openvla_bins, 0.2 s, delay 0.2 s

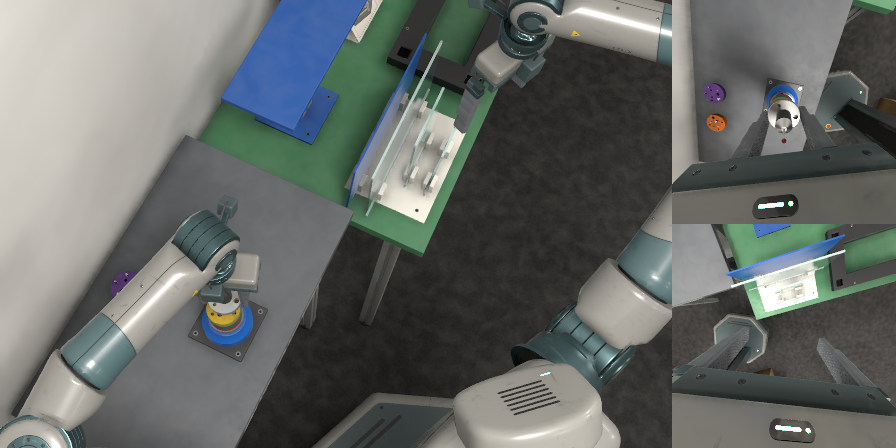R 258 -205 1248, -5 37 93, 75 -59 28, 128. L -186 121 1248, -5 37 93, 100 9 1, 57. Base. Camera 1373, 5 -37 -93

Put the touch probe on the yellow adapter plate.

128 128 128 128 128 128 255 128 128 129 128 129 129 91 128 128 128
